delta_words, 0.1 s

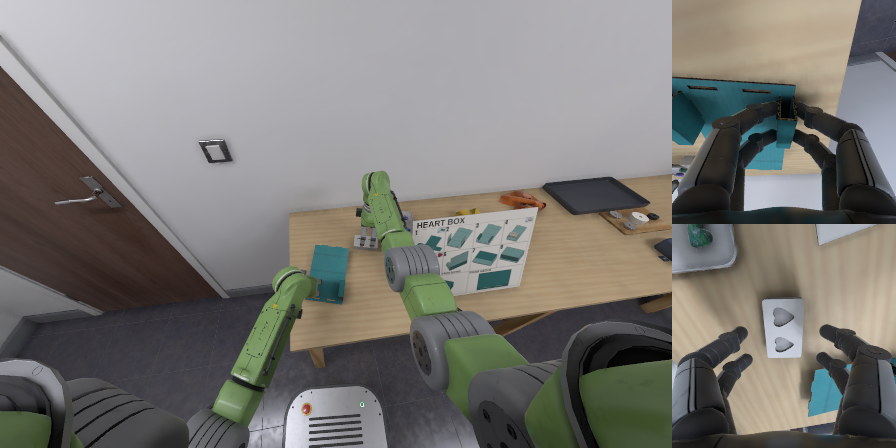R 125 704 551, -1 100 0, -12 0 -99, 80, tips 18 -48 147, 18 48 146, -18 48 147, -18 -48 147. L -100 749 350, 3 91 42, -100 0 9, 13, tips 19 16 145, 18 -12 146, -18 -14 145, -18 15 146. Base. Head -3 49. Camera 775, 0 76 65, 100 0 0

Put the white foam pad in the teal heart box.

R left 1 down 22 tipright 1 open 1t500500500i500500501m500500500r500500500 L down 2 tipaway 0 close 13t499490496i501516493m501519492r501479491 B500500500
